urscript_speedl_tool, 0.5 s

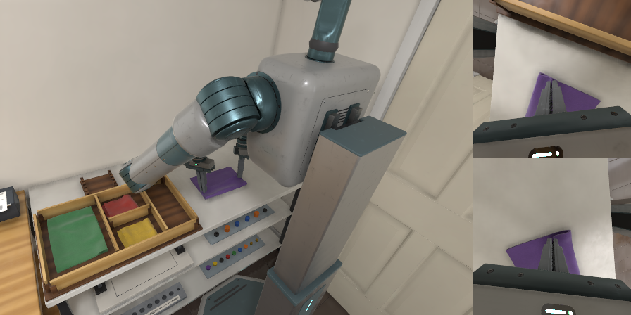R 119 832 1073, 3 98 -19, 14 -19 -97, 3. L -57 831 936, 17 98 -7, -89 19 41, 3. Base. Camera 855, 7 56 83, 99 -12 0

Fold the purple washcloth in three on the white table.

speedl(in_tool([0.001, -0.002, -0.003, -0.03, 0.00, 0.00]), a=5) # right
rq_move(255) # right
speedl(in_tool([0.000, 0.001, -0.002, 0.02, 0.01, 0.02]), a=5) # left
rq_move(255) # left
set_base([0.000, 0.000, 0.000])
